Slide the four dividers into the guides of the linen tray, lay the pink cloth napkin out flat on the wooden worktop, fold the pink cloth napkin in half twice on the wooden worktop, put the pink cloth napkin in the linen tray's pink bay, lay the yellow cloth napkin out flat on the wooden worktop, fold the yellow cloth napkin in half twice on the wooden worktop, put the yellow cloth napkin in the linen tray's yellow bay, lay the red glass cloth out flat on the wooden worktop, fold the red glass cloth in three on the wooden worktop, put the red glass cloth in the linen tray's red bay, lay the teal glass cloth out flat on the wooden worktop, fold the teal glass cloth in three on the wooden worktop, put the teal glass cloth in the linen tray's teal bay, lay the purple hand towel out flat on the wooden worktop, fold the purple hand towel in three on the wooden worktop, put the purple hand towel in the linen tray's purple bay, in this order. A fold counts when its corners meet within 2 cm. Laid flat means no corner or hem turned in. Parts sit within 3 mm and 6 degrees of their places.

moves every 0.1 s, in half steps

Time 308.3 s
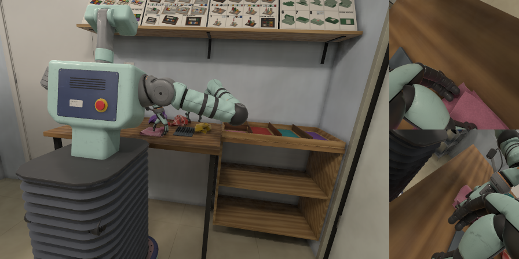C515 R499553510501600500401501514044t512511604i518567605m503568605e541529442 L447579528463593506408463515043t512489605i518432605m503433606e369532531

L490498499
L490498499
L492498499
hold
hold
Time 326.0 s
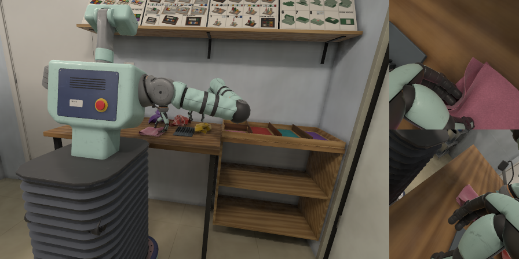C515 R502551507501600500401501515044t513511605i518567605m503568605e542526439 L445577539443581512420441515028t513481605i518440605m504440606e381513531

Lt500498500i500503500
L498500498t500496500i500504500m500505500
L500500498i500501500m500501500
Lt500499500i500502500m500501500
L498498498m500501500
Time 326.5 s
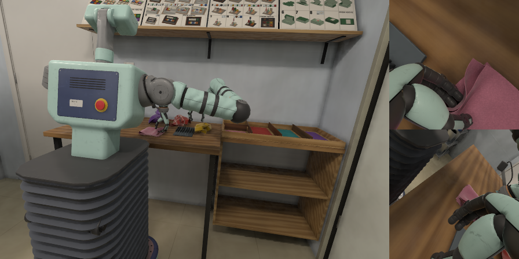C515 R502551507501600500401501515044t513511605i518567605m503568605e542526439 L445578539443581512420441515020t513477604i518445605m504444605e381514531

Lt500494498i500504499m500503499
Lt500499500i500502500m500502500
Lt500499500i500501500
Lt501494499i500504499m500502500
Lt500500501i500499500m500499500
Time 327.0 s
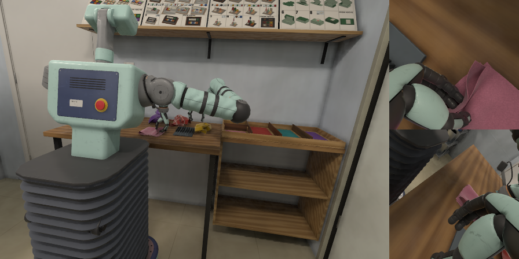C515 R502551507501600500401501515044t513511605i518567605m503568605e542526439 L445578539443581512420441515011t513472603i518449604m504447605e381514531

Lt500496499i500503499m500502499
Lt499502501i500499501m500501500
Lt500497499i500501500
Lt501491498i500504499m500503500
Lt500501500i500499500m500500501
Li500498501m500499500
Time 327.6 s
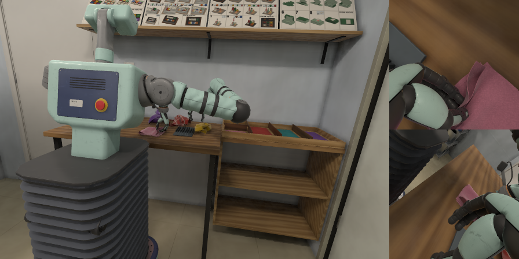C515 R502551507501600500401501515044t513511605i518567605m503568605e542526439 L445578539443581512420441515005t513468603i518451604m504449605e381514531

hold
Lt500503501m500501500
Lt500497501i500505500m500504500
hold
Lt500495500i500506500m500505500
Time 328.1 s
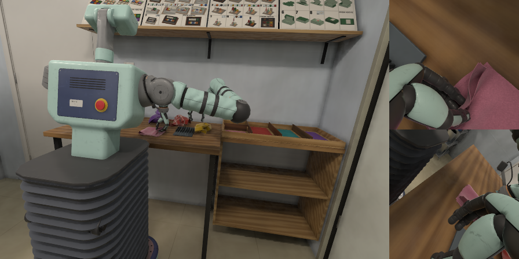C515 R502551507501600500401501515044t513511605i518567605m503568605e542526439 L445578539443581512420441515006t513470605i518452606m504451605e381514531

Lt500495500i500506500m500505500
Lt500495500i500506500m500505500
Lt500495500i500507499m500505500
Lt500494500i500507498m500505500
Lt500492499m500506500
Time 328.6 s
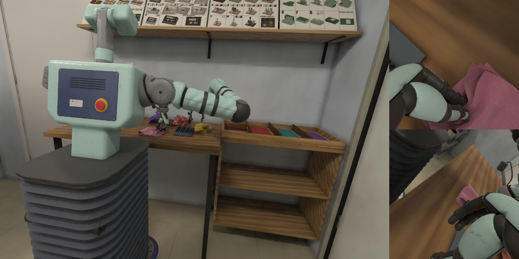C515 R502551507501600500401501515044t513511605i518567605m503568605e542526439 L445578539443581512420441515000t512468606i518457606m504457606e381514531

Lt501491497i499506498m500502499
Lt502482495i498510496m500505497
Lt502476492i498514494m501507496
Lt503475491i498515493
hold
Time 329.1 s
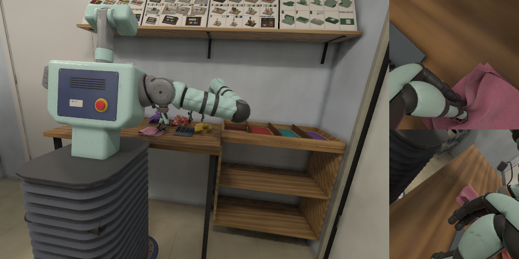C515 R502551507501600500401501515044t513511605i518567605m503568605e542526439 L445578539443581512420441515000t511467606i517458606m504459606e381514531

Lm500507496
hold
Li498515493
L496494498500500498500
L494490499500500496500
L492486499500500496500
L492482499499500494500
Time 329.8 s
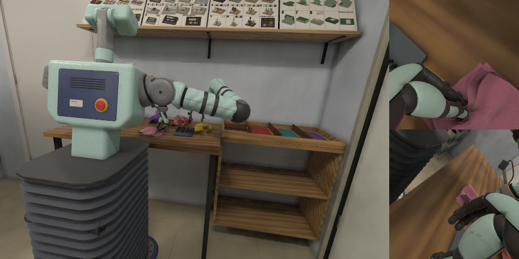C515 R502551507501600500401501515044t513511605i518567605m503568605e542526439 L444577539444582512419443515000t512466606i519458606m504460606e379513531

L490480499499500492500
L490480499497502492500
L490480499497500492500
L488480499499500494500
L488480499499500494500
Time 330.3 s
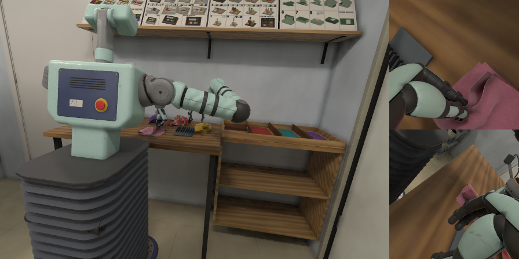C515 R502551507501600500401501515044t513511605i518567605m503568605e542526439 L442572539450586511416449517000t512466606i519458606m504460606e373511534

L490480499497500492500
L492484499497500494500
L492488499500500496500
hold
hold
